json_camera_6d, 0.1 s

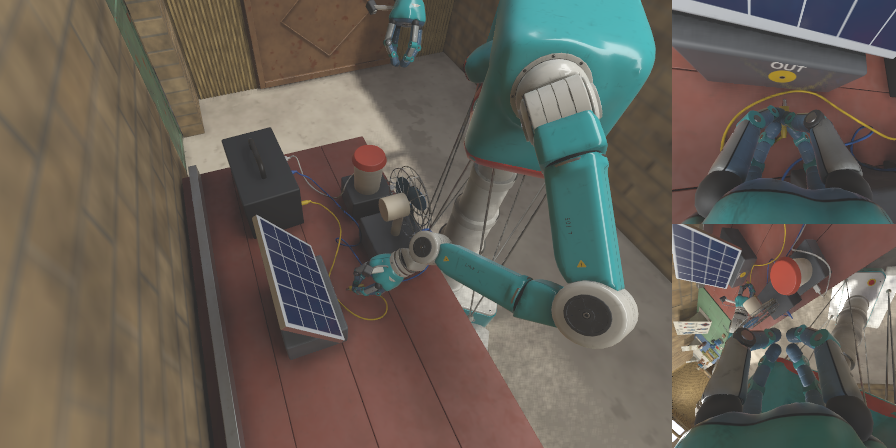R 149 -380 853, -12 92 36, 91 -5 42, 13, tips 0 -14 123, 13 0 123, 0 13 123, -14 0 123. L 50 148 871, -68 46 58, -69 -66 -29, 2, tips 0 2 120, 6 0 123, 0 -13 121, -13 0 121. Base. Camera 848, -1 -60 -80
{"right": {"position": [0.149, -0.380, 0.853], "rotation": [-0.402, -0.379, 0.833, 0.908, -0.048, 0.417], "gripper": 0.013, "thumb": [0.000, -0.014, 0.123], "index": [0.013, 0.000, 0.123], "middle": [0.000, 0.013, 0.123], "ring": [-0.014, 0.000, 0.123]}, "left": {"position": [0.050, 0.148, 0.871], "rotation": [-0.247, 0.599, -0.761, -0.694, -0.658, -0.293], "gripper": 0.002, "thumb": [0.000, 0.002, 0.120], "index": [0.006, 0.000, 0.123], "middle": [0.000, -0.013, 0.121], "ring": [-0.013, 0.000, 0.121]}, "base": [0.000, 0.000, 0.000]}

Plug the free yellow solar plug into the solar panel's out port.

{"right": {"position": [0.150, -0.380, 0.853], "rotation": [-0.402, -0.379, 0.833, 0.908, -0.048, 0.417], "gripper": 0.013, "thumb": [0.000, -0.013, 0.123], "index": [0.012, 0.000, 0.123], "middle": [0.000, 0.013, 0.123], "ring": [-0.014, 0.000, 0.123]}, "left": {"position": [0.036, 0.155, 0.869], "rotation": [-0.247, 0.594, -0.766, -0.694, -0.660, -0.288], "gripper": 0.000, "thumb": [0.000, -0.013, 0.108], "index": [-0.024, 0.000, 0.098], "middle": [0.000, 0.013, 0.102], "ring": [0.013, 0.000, 0.102]}, "base": [0.000, 0.000, 0.000]}
